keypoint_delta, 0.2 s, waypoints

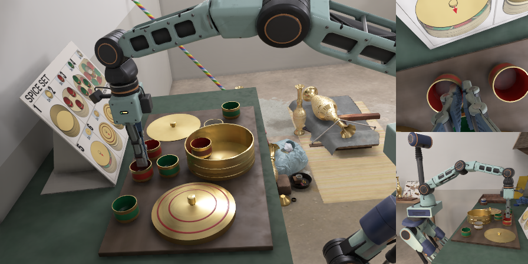R -203 510 788, 0 100 0, 5 0 100, 5. Camera 567, -6 50 86, 99 12 0

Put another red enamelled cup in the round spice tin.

R500464500500500505500500495
